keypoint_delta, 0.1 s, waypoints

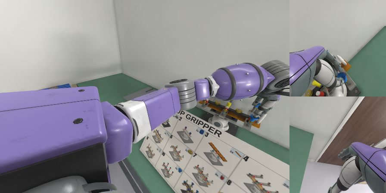R 460 41 -347, 0 100 0, 96 0 29, 96, tips 15 -12 123, 21 106 124, 4 106 125, -13 107 122. L 506 292 328, 2 100 1, -89 2 -46, 13, tips 15 -33 124, 24 -61 125, 6 -61 125, -10 -40 66. Base. Head 63 32. Camera 516, 0 52 85, 100 0 0

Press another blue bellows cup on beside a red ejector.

Rt500500500 L501501501502499501494500496t500497499i500501500m500501500r500500500 B500500500 E499500
